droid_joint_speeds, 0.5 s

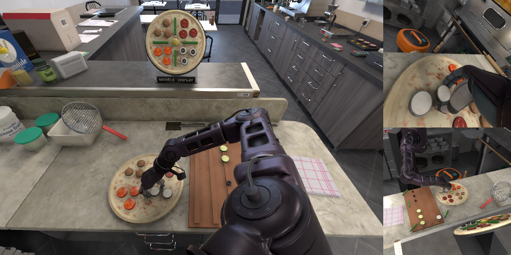R joints 49 64 -83 107 88 -35 -40, 395 -176 21, 0 0 -100, 33 94 0, 40, tips 12 11 104, 20 64 105, 5 65 105, -9 36 47, -18 35 43. Torso joints 856. Base. Head -48 44. Camera 105 -64 630, 47 -53 -70, -75 -67 0

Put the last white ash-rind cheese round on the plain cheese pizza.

[0.06, 0.06, 0.03, 0.10, -0.01, -0.06, 0.09, 0.37, 0.002, 0.003, 0.000, 0.000, 0.000, 0.000, 0.000, -0.002, 0.000, 0.000, -0.003, 0.010, 0.001, -0.005, 0.011, 0.000, 0.000, 0.000, 0.000, 0.00, 0.00]
